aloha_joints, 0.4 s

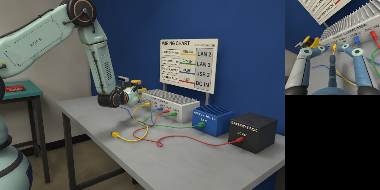R joints -6 41 118 161 66 -19, 623 139 106, 90 39 -20, -1 -43 -90, 27, tips 0 -21 146, 18 11 147, -19 11 147. Torso joints 280. Base. Camera 18 -729 381, 56 79 -24, 82 -58 0
[-0.098, 0.722, 2.058, 2.814, 1.152, -0.338, 0.19, 0.000, -0.021, 0.146, 0.018, 0.011, 0.147, -0.019, 0.011, 0.147, 0.280, 0.000, 0.000, 0.000]

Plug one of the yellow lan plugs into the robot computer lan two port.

[-0.047, 0.652, 2.010, 2.562, 0.934, -0.209, 0.21, 0.000, -0.023, 0.146, 0.019, 0.011, 0.147, -0.019, 0.011, 0.146, 0.280, 0.000, 0.000, 0.000]
